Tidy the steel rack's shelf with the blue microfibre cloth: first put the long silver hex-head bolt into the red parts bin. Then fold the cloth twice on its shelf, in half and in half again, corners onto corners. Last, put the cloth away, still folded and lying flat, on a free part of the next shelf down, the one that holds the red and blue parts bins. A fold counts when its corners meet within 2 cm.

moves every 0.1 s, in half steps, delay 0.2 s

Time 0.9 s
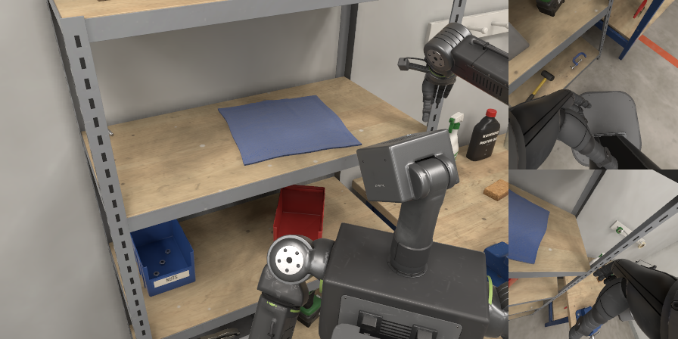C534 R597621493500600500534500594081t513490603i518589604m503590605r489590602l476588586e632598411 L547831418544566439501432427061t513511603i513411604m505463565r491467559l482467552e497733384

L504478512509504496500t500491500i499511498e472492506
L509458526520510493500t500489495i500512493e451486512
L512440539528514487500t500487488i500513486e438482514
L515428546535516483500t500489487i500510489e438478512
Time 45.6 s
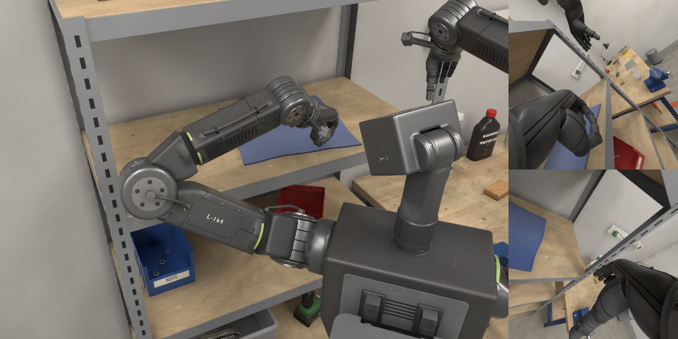C534 R597607493500600500534500594081t513490603i518589604m503590605r489590602l476588586e632584411 L537628471512596523435526428000t514467590i516458590m506463557r492465551l482466546e453617414

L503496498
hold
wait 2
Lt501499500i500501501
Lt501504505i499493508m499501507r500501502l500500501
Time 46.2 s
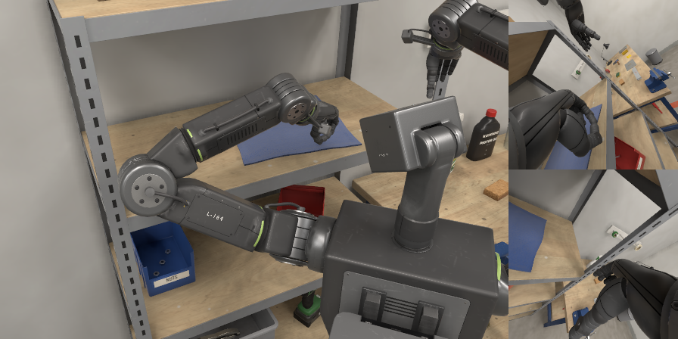C534 R597607493500600500534500594081t513490603i518589604m503590605r489590602l476588586e632584411 L537628471512596523435526428000t514467590i516458591m506463557r492465551l482466546e453616414

Lt501518513i497476515m499495527r500504515l502504507
Lt500534513i499462513m498473543r498487542l501501528
Lt499536508i502465505m501451539r497460549l497478543
Li502480498m501457520r497446533l491448533
Lt498511498i502490497m499477504r500460510l493451513
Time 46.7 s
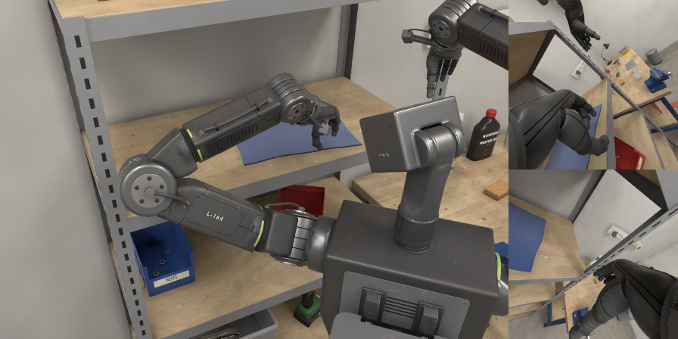C534 R597607493500600500534500594081t513490603i518589604m503590605r489590602l476588586e632584411 L537628471512596523435526428056t515498605i516420607m505440601r490455593l483467575e453616414

Lt498505498m498487499l496467495
Lt499503499i501496499r500490498l501490496
Lm499495500r500494499l501495497
Ll501497498
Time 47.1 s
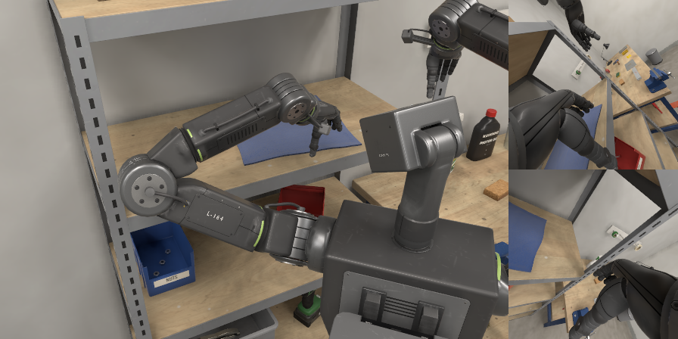C534 R597607493500600500534500594081t513490603i518589604m503590605r489590602l476588586e632584411 L537628471512596523435526428081t513510603i517413605m503412605r490414603l476415587e453616414

hold
R500500497500498500500t500504501i500496501m500496500r500496500l500497502 L497500500500498500500t500491502i500504501m500504500r500504500l500501501
R494506502501490502500t500509501i500491501m500491500r500491500l500493504 L483506508498498501500t500485502i500510501m500509500r500509500l500506503
R486516508503482500500t500510501i500487501m500488500r500488500l500491504 L464512522494496502500t500485501i500513501m500512500r500511500l500508504
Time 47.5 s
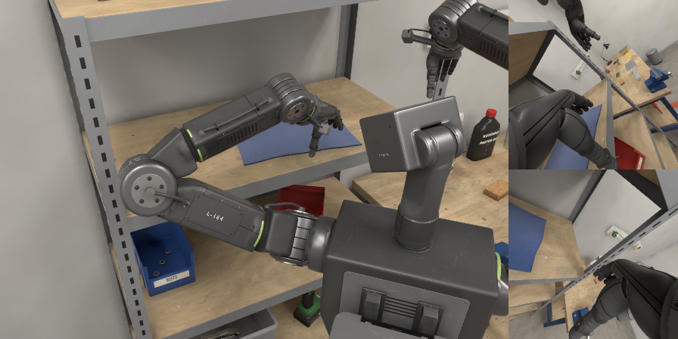C534 R597607493500600500534500594081t513491604i518588605m503589605r489589602l476587586e632584411 L537628471512596523436526428081t513509604i518412605m503412605r490411602l477413586e453616414

R478526517504470502500t500513500i500488500m500488500r500488500l501490504 L440522540492492503500t500489500i500511500m500512500r500511500l500507503
R470536523504462502500t500512500i500489500m500488500r500488500l501491502 L420530556488490504500t500491500i500510500m500512500r500511500l500506503e473550521
R466540528504456502500t500508500i500496500m500493500r500493500l500492501 L408534565488488504500t500495500i500508500m500510500r500511500l500510502
R465542527507454502500t500506500i500496500m500497500r500494500l500494500 L404536566486488505500t500496500i500503500m500505500r500504500
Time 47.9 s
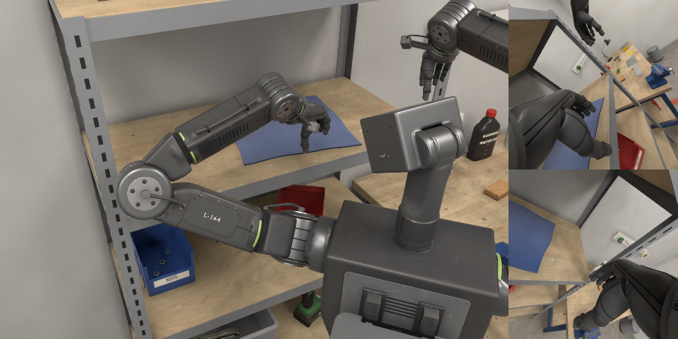C534 R594610495499600501522499598059t513503605i518574606m503575605r490575602l477577591e634585413 L530630476511597520438523425056t513494605i518426606m503425605r490424602l476421590e450620416

R465542527507454502500t500503500m500498500r500498500e524520532 L404536566488486507500t500499500m501500500r500504500l500506500
R465540524507454502500t500504500r500497500l500499500e524522535 L404536566488486507500t500493499i500503499m500501499e496510488
R468540524507454502500t500499500m500499500r500499500e520526540 L404536566489486508500t500499500i500502500m500502500e504494482
R465540524505454504500t500502500i500498500m500499500r500499500e521532544 L408534560490488507500t500495500i500504500m500503500e503492490
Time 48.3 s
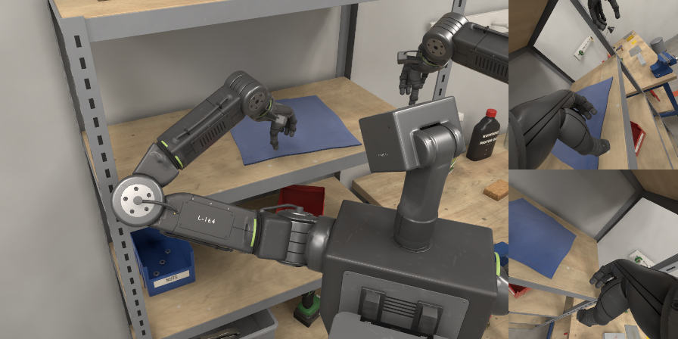C534 R586618502498600504491496600045t513511605i518568606m503569605r490568602l477569591e639589420 L511638489508599511443514419044t513488605i518432605m504431605r490432602l477431592e446630419

R467542525505454504500t500510498i500494499m500497499e518536549 L424528548492490506500t500502500i500500501m500501500
R463542528505454504500t500501500i500500499m500499500e516540553 L444520535494492505500i500499500
R465542529505454504500i500501500m500499500e514544555 L469512521
R465542527505454504500e511548557
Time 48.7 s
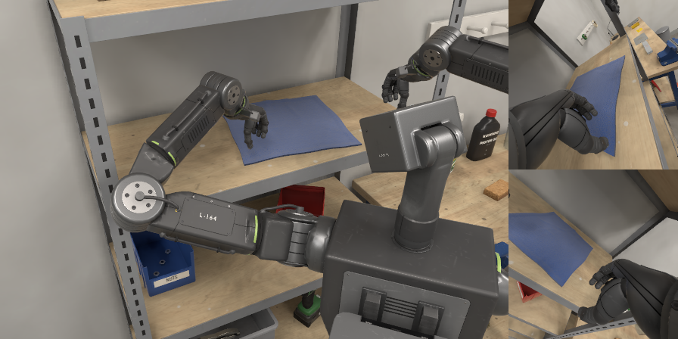C534 R580626507495600506464492593037t513517604i518565605m503567605r490568602l477569591e642595428 L497643499505600506448507415041t513487605i518434606m503433605r490433602l476431592e446630418

R467542525507454502500m500499500e506552558
R467542525507454502500e502556559
R467540525507454502500e496558561
R465542527505454504500e490562560
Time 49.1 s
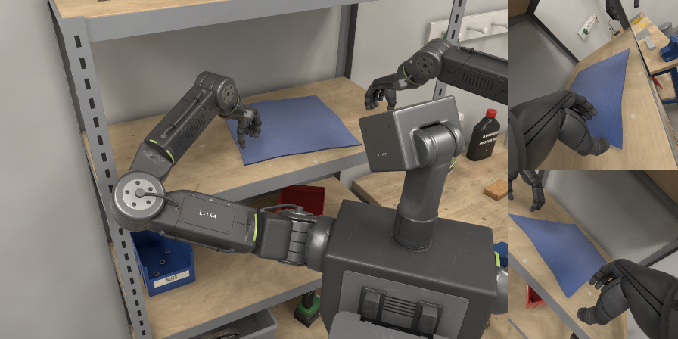C534 R573633512492599508440489579042t513513605i518567605m503567605r490568602l477569591e643604438 L495644500504600505449507414042t513488604i518433606m503433605r490433602l476431592e446630419

R463542528505454504500e485564559
R465540527505456504500e478564554
R473534521505464504500
R481524512504472502500
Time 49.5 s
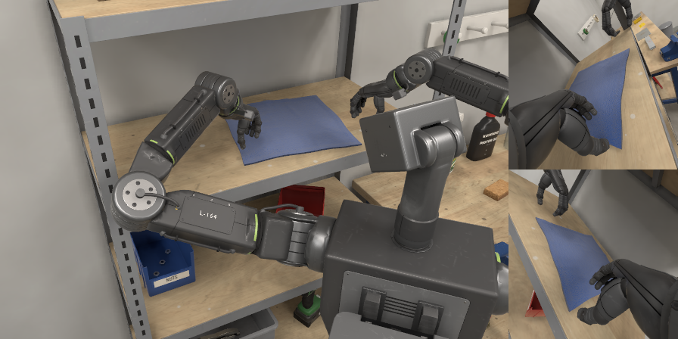C534 R567641518489599508421486559042t513512605i518567605m503567605r490568602l477569591e641614448 L495644500503600506449507414042t513488604i518433606m503433605r490433602l476431592e446629419

R491512504
hold
hold
hold
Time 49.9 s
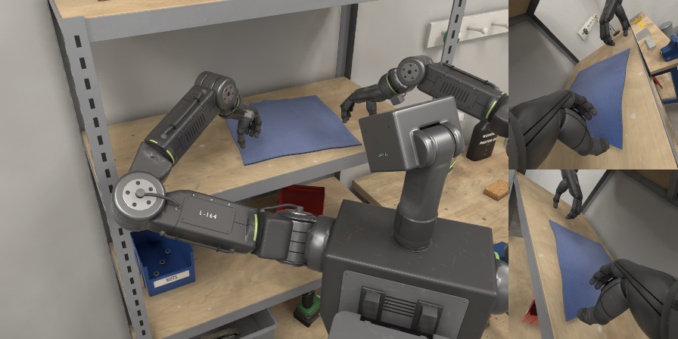C534 R564644520487599508414485549042t513512605i518567605m503567605r490568602l477569591e639620452 L495644500504600506449507414042t513488604i518433606m503433605r490433602l476431592e446630418

hold
hold
hold
hold
R504496492
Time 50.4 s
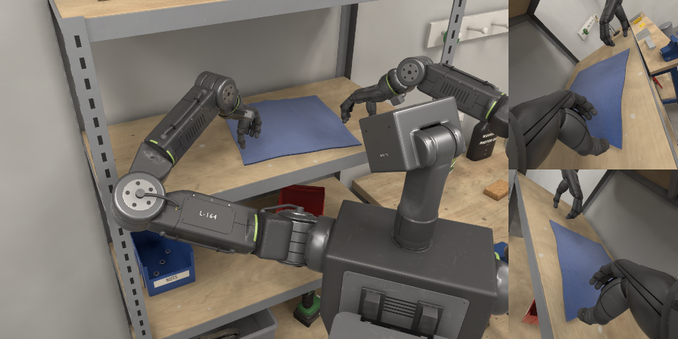C534 R564644520487599508414485549042t513512605i518567605m503567605r490568602l477569591e639620452 L495644500504600506449507414042t513488604i518433606m503433605r490433602l476431592e446630419

L501498494
hold
hold
hold
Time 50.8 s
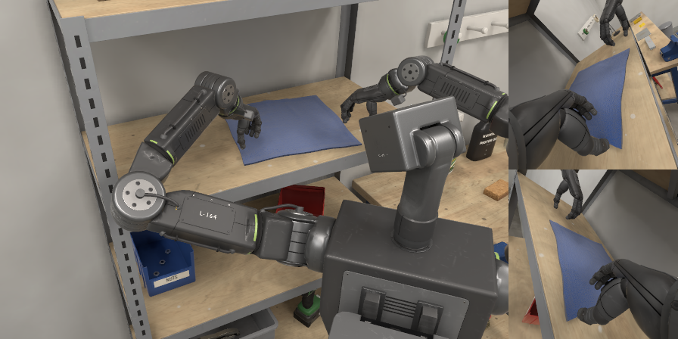C534 R564644519487599508414485549042t513512605i518567605m503567605r490568602l477569591e639619452 L495644500504600506449507414042t513488604i518433606m503433605r490433602l476431592e446630418

R499506498499498498500 L503506498498500501500
R497516500498498494500 L504514499
R496530501496496491500 L507528502497500502500
R494540502493496488500 L508540504495500504500
R490548503492494486500 L508548504494500505500
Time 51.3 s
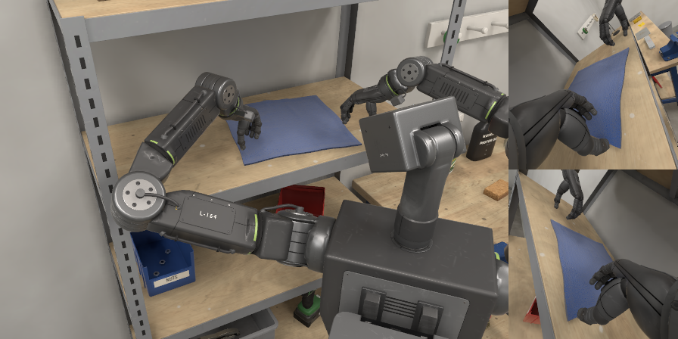C534 R564645519488599507414486548042t513512605i518567605m503567605r490568602l477569591e639620452 L495645500503600505449506414042t513488604i518433606m503433605r490433602l476431592e446630419

R490550503492494486500 L508548504494500505500
R491542502495496486500 L508540504
R496530501496496491500 L507528500497500502500
R500516497498498494500 L506516498
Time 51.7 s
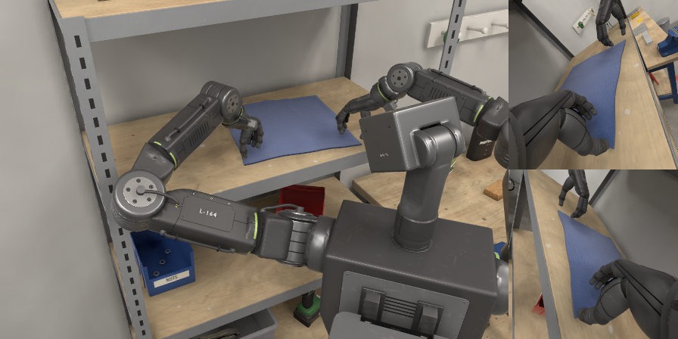C534 R562654521497600502411496546042t513512605i518567605m503567605r490568602l477569591e633623456 L496654502501600501449501414042t513488604i518433606m503433605r490433602l476431592e446630420

R502506496
hold
hold
Lm500500501
